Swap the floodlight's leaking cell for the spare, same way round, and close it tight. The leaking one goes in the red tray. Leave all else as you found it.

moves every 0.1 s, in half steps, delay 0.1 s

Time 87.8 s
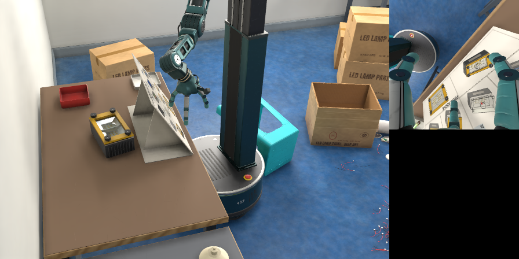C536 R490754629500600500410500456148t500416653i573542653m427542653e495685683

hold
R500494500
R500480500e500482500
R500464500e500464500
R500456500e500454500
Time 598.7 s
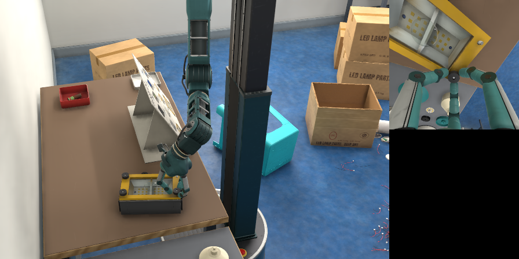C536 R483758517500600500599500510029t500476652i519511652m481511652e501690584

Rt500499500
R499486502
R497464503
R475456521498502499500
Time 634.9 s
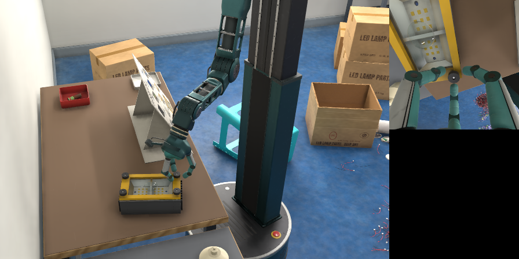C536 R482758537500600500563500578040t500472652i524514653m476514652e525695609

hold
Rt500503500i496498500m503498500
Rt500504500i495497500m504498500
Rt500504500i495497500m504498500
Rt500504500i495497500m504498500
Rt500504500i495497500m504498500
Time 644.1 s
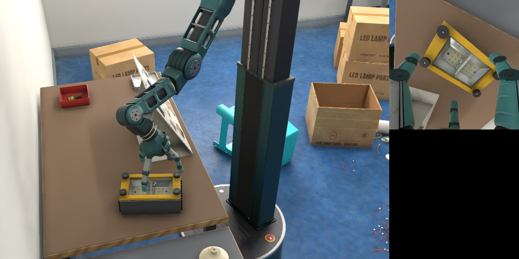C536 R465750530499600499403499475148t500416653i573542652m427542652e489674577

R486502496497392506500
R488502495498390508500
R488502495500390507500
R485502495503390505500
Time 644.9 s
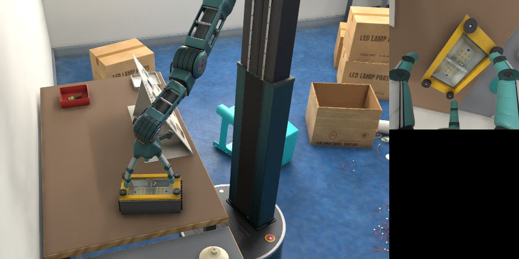C536 R458751528499600497527498404148t500415652i573542653m427542652e493666565

R485506495504392500500
R485504495503392501500
R486504496500394500500
R486504496498398501500
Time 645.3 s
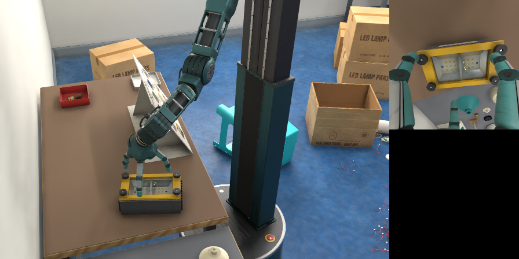C536 R455751527500600501587500450148t500415652i573542653m427542652e500677573

R487502498497418502500
R492502498497442502500
R496502498498470501500
hold
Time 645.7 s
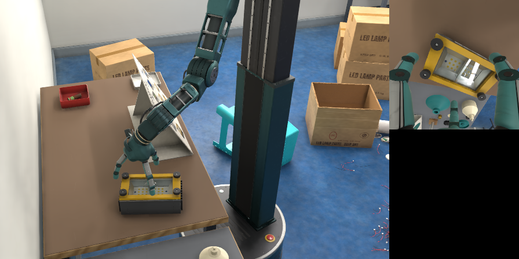C536 R453752526500600500600500502148t500415652i573542653m427542652e504685583

R500500500
hold
hold
Rt500492496
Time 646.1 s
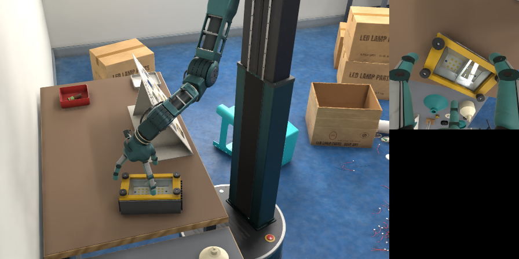C536 R453752526500600500600500503148t500415652i573542653m427542652e504685583

Rt500488494
R500500500500498500500
hold
hold
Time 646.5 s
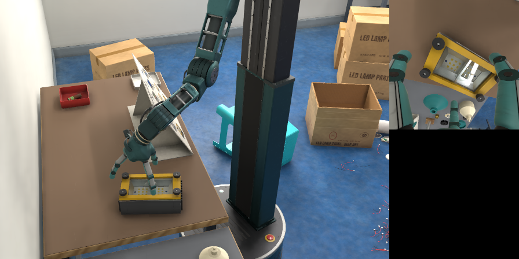C536 R453752526500600500600500504148t500404647i573542653m427542652e504685584

hold
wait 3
R499520498
R499538498499500498500
R499542498
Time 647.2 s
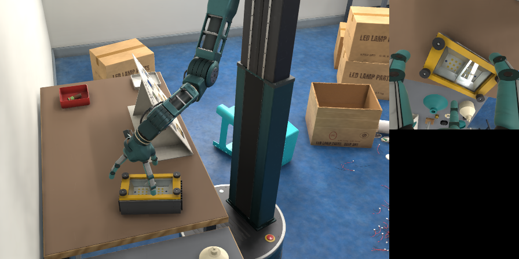C536 R453753526500600500600500504148t500403646i573542653m427542652e504685583

R499536498
R500534500
R500532500
R500530500
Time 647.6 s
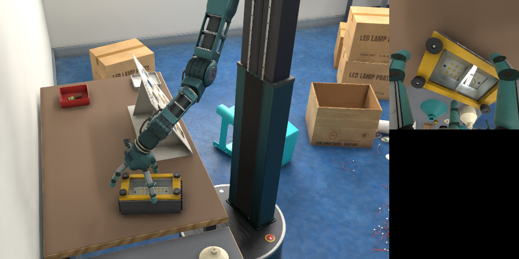C536 R453761526501600500600499504148t500403646i573542653m427542652e502683581

R500528500
R500516500
R500506500
hold
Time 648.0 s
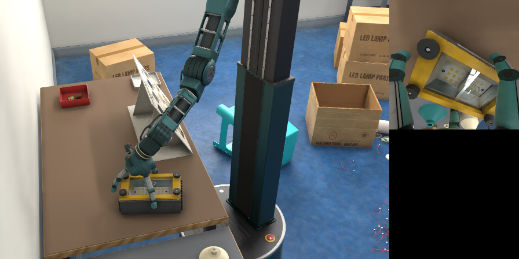C536 R453767526500600500600500504148t500403646i573542653m427542652e501681579

hold
Ri496498500m504498500
Ri486492503m512493503
Ri476486506m524486506
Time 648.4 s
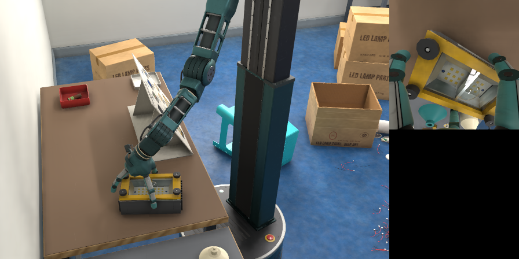C536 R453767526500600500600500504148t500403646i570540653m429541653e501681579

Ri476486504m524486504
Ri476486503m524486504
Ri476486503m524486503
hold
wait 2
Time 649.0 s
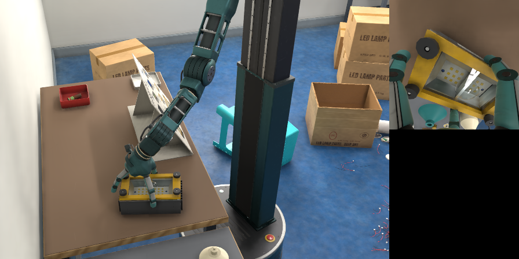C536 R453767526500600500600500504147t500404646i564537654m435538654e501681579

Rt500518506i505503498m496502499
Rt500524506
Rt500521504
Rt500512503i493496502m510494503
Rt500522505i469482503m534480503
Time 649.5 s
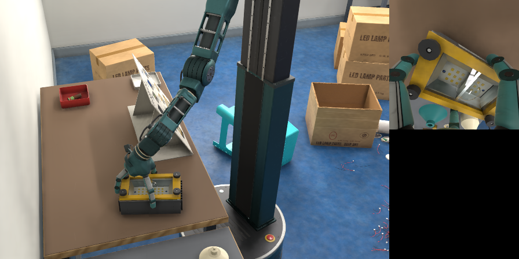C536 R452767526500600500600500504143t500420651i568540653m431540653e501681578

Rt500538504i449470497m555469496
Rt500546501i443467492m559467491
Rm558467492
Ri444468492
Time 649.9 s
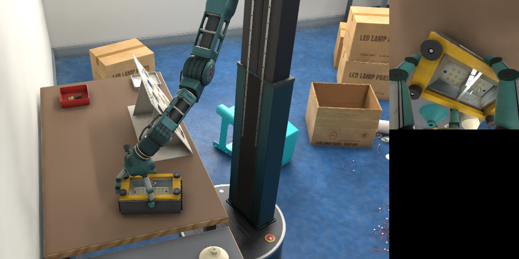C536 R452767526499600500600501504133t500423653i564537654m436537653e501681578

Ri443468492m558468492
Ri443469492
hold
Rt500544500i443469492
Ri443469492m558468491
Ri443469492m558468491
Rt500496500m558467492
Rt500495500
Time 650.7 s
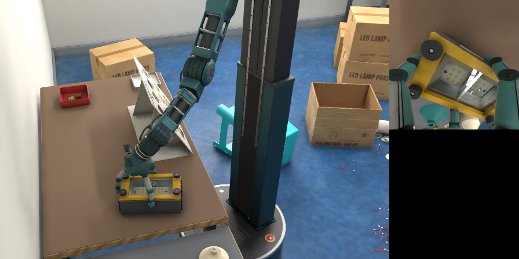C536 R452767526499600500600501504133t500423653i564537654m436537653e501681579

Rt500495500
Rt500499500
Rt500502500
Rt500503500
